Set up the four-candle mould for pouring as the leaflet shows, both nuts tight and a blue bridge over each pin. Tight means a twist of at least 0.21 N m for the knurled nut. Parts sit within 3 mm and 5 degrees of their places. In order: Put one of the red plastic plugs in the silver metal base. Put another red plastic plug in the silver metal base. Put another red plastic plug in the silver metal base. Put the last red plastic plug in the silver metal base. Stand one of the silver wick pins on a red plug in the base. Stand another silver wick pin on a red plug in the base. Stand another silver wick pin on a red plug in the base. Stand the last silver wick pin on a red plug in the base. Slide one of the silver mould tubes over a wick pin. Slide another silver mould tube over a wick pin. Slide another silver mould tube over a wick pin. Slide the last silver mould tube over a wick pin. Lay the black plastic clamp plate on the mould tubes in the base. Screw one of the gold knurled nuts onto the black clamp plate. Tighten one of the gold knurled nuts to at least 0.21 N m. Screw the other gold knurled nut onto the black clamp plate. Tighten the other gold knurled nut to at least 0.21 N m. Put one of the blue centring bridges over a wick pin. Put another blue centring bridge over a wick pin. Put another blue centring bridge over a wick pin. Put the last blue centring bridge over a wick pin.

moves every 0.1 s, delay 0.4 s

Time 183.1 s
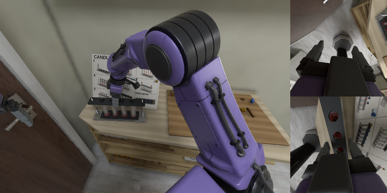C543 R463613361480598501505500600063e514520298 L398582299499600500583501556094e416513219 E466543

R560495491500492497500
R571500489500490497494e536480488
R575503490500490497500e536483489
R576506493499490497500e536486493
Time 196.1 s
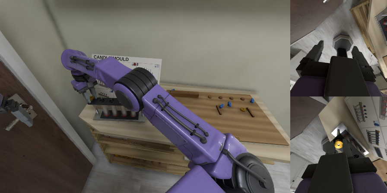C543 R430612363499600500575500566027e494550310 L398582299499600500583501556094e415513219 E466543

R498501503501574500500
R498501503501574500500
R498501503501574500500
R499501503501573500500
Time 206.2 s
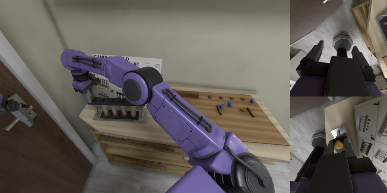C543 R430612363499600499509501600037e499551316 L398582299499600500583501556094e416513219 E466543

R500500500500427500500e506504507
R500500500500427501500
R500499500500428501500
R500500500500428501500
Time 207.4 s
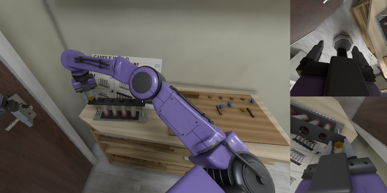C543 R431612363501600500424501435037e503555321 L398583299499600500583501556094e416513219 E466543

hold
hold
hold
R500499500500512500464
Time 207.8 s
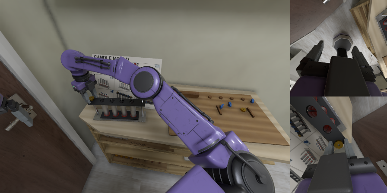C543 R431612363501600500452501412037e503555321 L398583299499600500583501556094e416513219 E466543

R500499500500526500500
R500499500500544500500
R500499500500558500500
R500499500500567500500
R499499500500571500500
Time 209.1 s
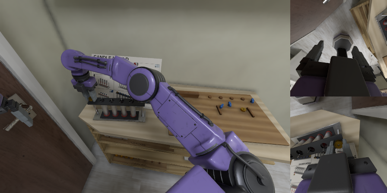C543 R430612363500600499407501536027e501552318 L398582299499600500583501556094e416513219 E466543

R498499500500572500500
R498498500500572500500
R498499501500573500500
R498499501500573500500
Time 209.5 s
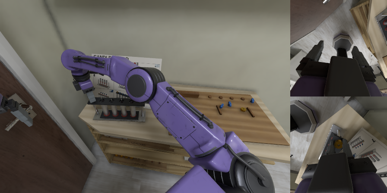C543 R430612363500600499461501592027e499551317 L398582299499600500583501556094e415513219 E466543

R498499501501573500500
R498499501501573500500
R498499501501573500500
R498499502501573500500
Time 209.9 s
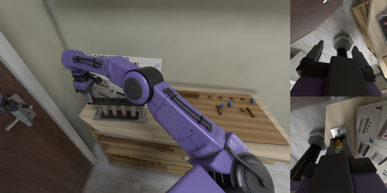C543 R430612363500600499537501593027e498551315 L398582299499600500583501556094e416513219 E466543

R498499502501573500500
R498499502501573500500
R499499502501573500500
R499499502501573500500
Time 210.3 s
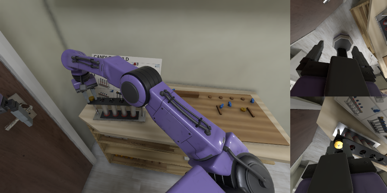C543 R430612363499600500592501538027e497550313 L398582299499600500583501556094e416513219 E466543

R500499502501572500500
R500499502501571500500
R500499502501563500500
R500498502500551499500
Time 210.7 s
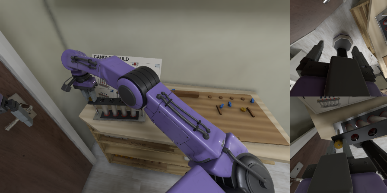C543 R430612363500600500592500461027e496549311 L398582299499600500583501556094e416513219 E466543

R500498502500533499500
R501498501500516500514
R500498501501495500509
R500499501500477500500
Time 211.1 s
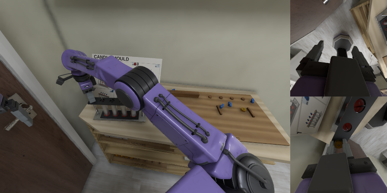C543 R430612363500600501542500409027e495549310 L398582299499600500583501556094e416513219 E466543

R500501500500457500500
R501501500500443500500
R501501500500434500500
R500500500500430500500
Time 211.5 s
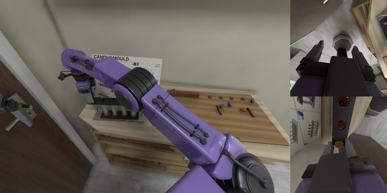C543 R430612364500600501527501404036e494550309 L398582299499600500583501556094e416513219 E466543

R500500500500428500500
R500500500500427500500
R500499500500427500500
R500499500500427500500
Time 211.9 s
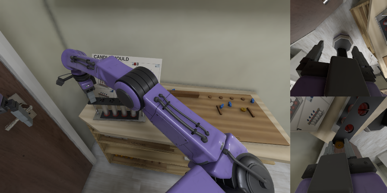C543 R430612364500600501576501436036e495550311 L398582299499600500583501556094e416513219 E466543

R500499500500428500500
R501500499500428500500
R500500499500427500500
R500500499500427500500
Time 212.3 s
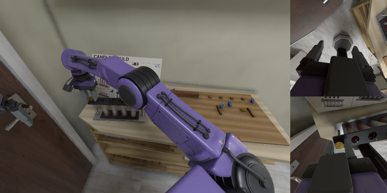C543 R430612364499600501600501509036e497550313 L398582299499600500583501556094e416513219 E466543

R500500500500427500500
R500500500500428500500
R500500500500428500500
R501500500500428500500
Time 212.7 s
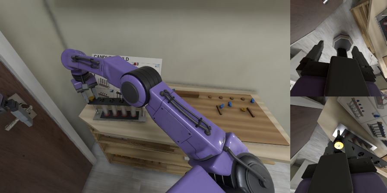C543 R430612363499600500563501577036e498550314 L398582299499600500583501556094e416513219 E466543

R501500500500427500500
R501500500500427500500
R500500501500427500500
R500500500500427500500e506504508
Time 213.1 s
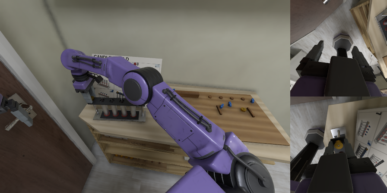C543 R430612363499600499490501599036e499551316 L398582299499600500583501556094e416513219 E466543

R499500500500427500500
R500499500500428501500
R500500500500428501500
R500500500500428500500
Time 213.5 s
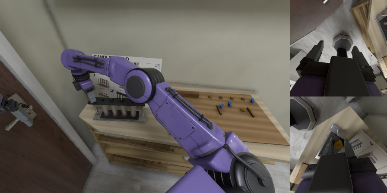C543 R430612363500600499422501562036e500552318 L398582299499600500583501556094e416513219 E466543

R499500500500427500500
R499499500500429500500
R500500499500437500500
R500500500500449500500
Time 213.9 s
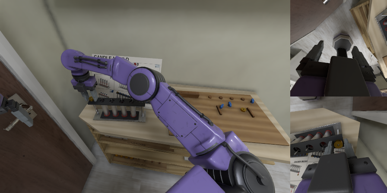C543 R431612363501600499401501488036e502554320 L398583299499600500583501556094e416513219 E466543

R500500500500467501500
R500500500500482501500
hold
hold
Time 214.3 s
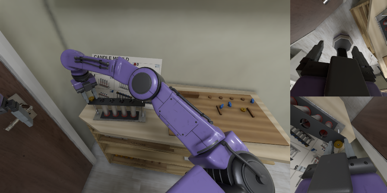C543 R430612363501600500435501424036e502555321 L398583299499600500583501556094e416513219 E466543

hold
hold
R500499500500512500464
R500499500500526500500
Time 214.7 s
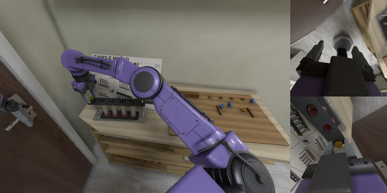C543 R430613363501600500453500412036e503555322 L398583299499600500583501556094e416513219 E466543

R500499500500544500500
R500499500500558500500
R500499500500567500500
R500499499500571500500
R500499499500572500500
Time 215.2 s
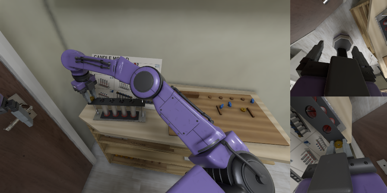C543 R430612363501600500440500420027e503555321 L398583299499600500583501556094e416513219 E466543

R499499499500572500500e496499496
R499499499500573500500
R499499499500573500500
R499499499500573500500
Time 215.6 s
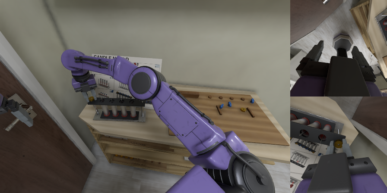C543 R430613363501600499402500478027e502553319 L398583299499600500583501556094e416513219 E466543

R498499499500573500500
R498499500500573500500
R498499500500573500500
R497499500500572500500
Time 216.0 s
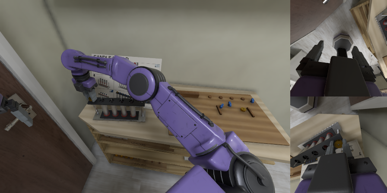C543 R430612363500600499416500554027e501552318 L398582299499600500583501556094e415513219 E466543

R497499500500572500500
R497499501500573501500
R497499501501573501500
R497499501501573501500
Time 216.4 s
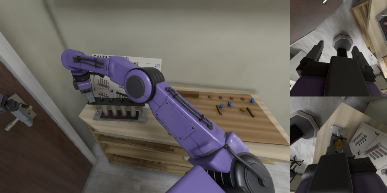C543 R430612363500600499479501598027e499551316 L398582299499600500583501556094e415513219 E466543

R497499501501573500500
R498499502501573500500
R498499502501573500500
R498499502501573500500
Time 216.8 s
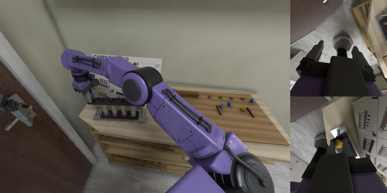C543 R430612363500600499555501584027e498550314 L398582299499600500583501556094e415513219 E466543

R499499502501573500500
R499499502501572500500
R499499502501572500500
R499499502501573500500
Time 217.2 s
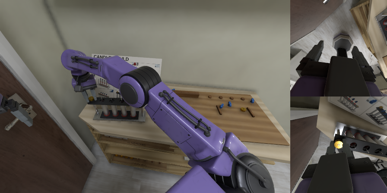C543 R430612363500600500598500519027e496550313 L398582299499600500583501556094e416513219 E466543

R500499502501571500500
R500498502501563500500
R500498502501551500500
R500498502501534500500
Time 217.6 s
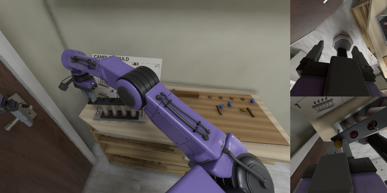C543 R430612363500600500583500444027e495549311 L398582299499600500583501556094e416513219 E466543

R500498501501516500515
R500498501501496500510
R501498501501477500500
R501498501500458500500
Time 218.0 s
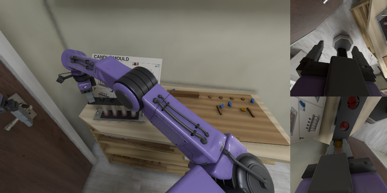C543 R430612363500600500531500405027e494549309 L398582299499600500583501556094e416513219 E466543

R500498501500443500500
R500500500500435500500
R500501500500431500500
R500501500500429500500
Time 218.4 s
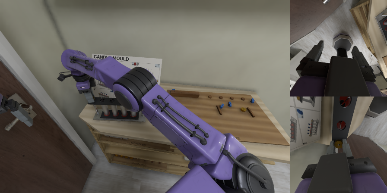C543 R430612363500600501535501406037e495549309 L398582299499600500583501556094e416513219 E466543

R501501500500429500500
R501500500500429500500
R501500500500429500500
R500499500500429500500
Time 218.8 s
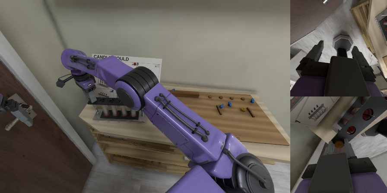C543 R430612364500600501587501450037e496550311 L398582299499600500583501556094e416513219 E466543

R500499500500429500500
R500500500500429500500
R500500500500429500500
R500501500500429500500
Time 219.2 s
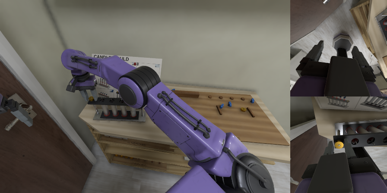C543 R430612364499600500597501525037e497550313 L398582299499600500583501556094e416513219 E466543

R500500500500429500500
R500500500500429500500
R500499500500429500500
R501500500500429500500
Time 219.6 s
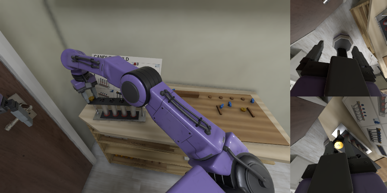C543 R430612363499600500552501586037e498551315 L398582299499600500583501556094e416513219 E466543

R501500500500428500500
R500500500500429500500e507503507
R500500500500429500500
R500500500500429500500
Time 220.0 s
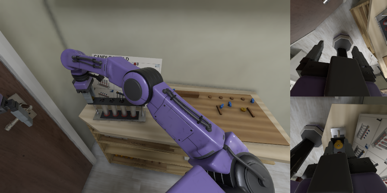C543 R430612363500600499477501597037e499551316 L398582299499600500583501556094e416513219 E466543

R500499500500430500500
R500499500500438500500
R500500499500450500500
R500500500500468501500
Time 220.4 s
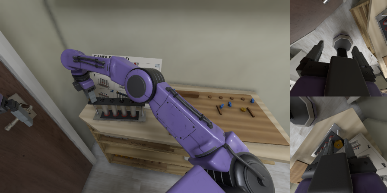C543 R430612363500600499415501553037e501553318 L398582299499600500583501556094e416513219 E466543

R500500500500483500500
hold
hold
hold
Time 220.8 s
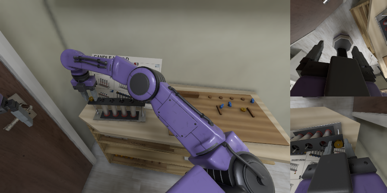C543 R431612363501600500400501491037e502553320 L398582299499600500583501556094e416513219 E466543

hold
R500500500500512501482
R500500500500525501500
R500499500500543500500
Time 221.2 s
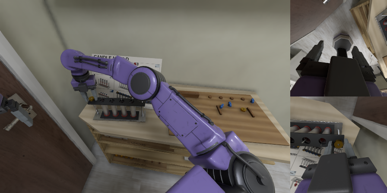C543 R431612363501600499402501481037e502553320 L398582299499600500583501556094e416513219 E466543

R499500500500557500500
R499500500500567500500
R499500500500572500500
R499500500500574500500
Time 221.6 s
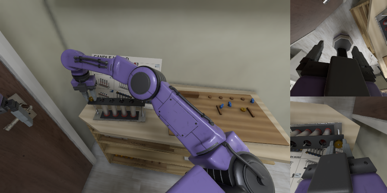C543 R430612363501600499400501502027e501553319 L398582299499600500583501556094e416513219 E466543

R499500500500574500500
R499500500500574500500
R499500500500574500500
R498499500500574500500
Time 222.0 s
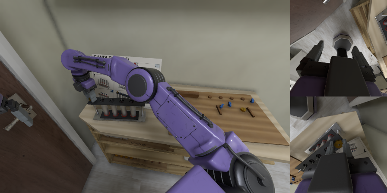C543 R430612363500600499428501569027e500552317 L398582299499600500583501556094e416513219 E466543

R498499501500574500500
R498499501500574500500
R498499501501573500500
R498499501501565500500
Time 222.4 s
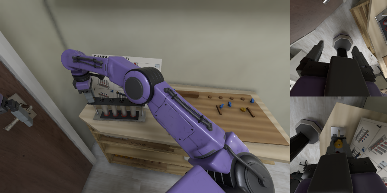C543 R430612363500600499499501600027e499551316 L398582299499600500583501556094e416513219 E466543

R498499501501555500500
R498499501501547501500
R499499501501544501500
R499499501501543501500
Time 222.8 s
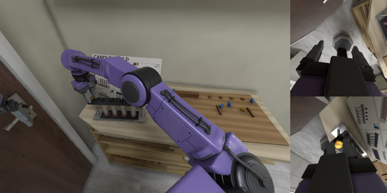C543 R430612363500600500570500571027e497551314 L398582299499600500583501556094e416513219 E466543

R499499502500542500500
R499499502500542500500
R499499502500542500500
R499499502501542500500
